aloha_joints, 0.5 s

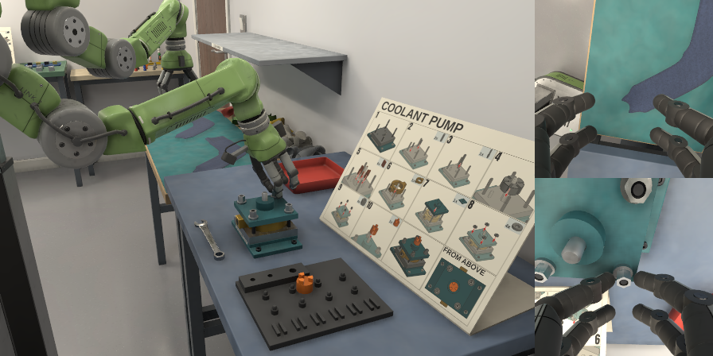R joints -24 -10 38 78 148 100 63, 523 -5 92, 36 13 -93, -34 94 0, 17, tips 18 -16 147, 18 17 146, -18 16 147, -18 -17 146. L joints 59 -9 61 62 117 151 -99, 296 561 172, 0 0 -100, 92 39 0, 55, tips 19 35 146, 18 -36 146, -18 -35 147, -18 35 146. Torso joints 848. Base. Camera 369 -899 481, 13 92 -38, 99 -14 -1
[1.036, -0.165, 1.070, 1.085, 2.045, 2.639, -1.736, 0.43, 0.019, 0.035, 0.146, 0.018, -0.036, 0.146, -0.018, -0.035, 0.147, -0.018, 0.035, 0.146, -0.422, -0.173, 0.666, 1.354, 2.577, 1.753, 1.103, 0.14, 0.018, -0.016, 0.147, 0.018, 0.017, 0.146, -0.018, 0.016, 0.147, -0.018, -0.017, 0.146, 0.848, 0.000, 0.000, 0.000]

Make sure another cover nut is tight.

[1.037, -0.164, 1.070, 1.085, 2.046, 2.639, -1.736, 0.43, 0.019, 0.035, 0.146, 0.018, -0.036, 0.146, -0.018, -0.035, 0.147, -0.018, 0.035, 0.146, -0.422, -0.173, 0.666, 1.355, 2.577, 1.753, 1.104, 0.07, 0.018, -0.012, 0.146, 0.018, 0.014, 0.146, -0.018, 0.007, 0.147, -0.018, -0.008, 0.147, 0.848, 0.000, 0.000, 0.000]
